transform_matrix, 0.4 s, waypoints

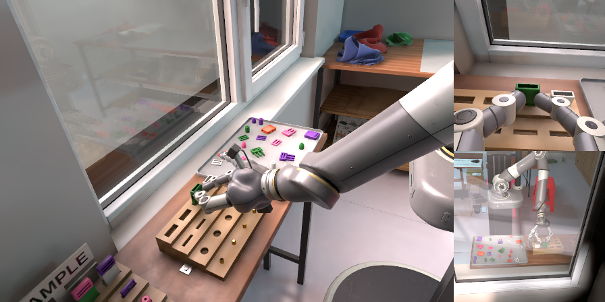R 581 255 85, 91 -5 -42, -6 -100 0, 10, tips 0 -17 176, 30 110 168, 0 16 178, -30 110 168. Camera 271 692 552, 40 -72 -56, -90 -44 -8
matrix: 0.420 -0.056 0.906 0.581 -0.028 -0.998 -0.049 0.255 0.907 -0.005 -0.421 0.085; gripper: 0.010; thumb: 0.000 -0.017 0.176; index: 0.030 0.110 0.168; middle: 0.000 0.016 0.178; ring: -0.030 0.110 0.168

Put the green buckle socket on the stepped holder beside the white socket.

matrix: 0.421 -0.056 0.906 0.581 -0.028 -0.998 -0.049 0.256 0.907 -0.004 -0.421 0.081; gripper: 0.000; thumb: 0.000 -0.014 0.175; middle: 0.000 0.012 0.176
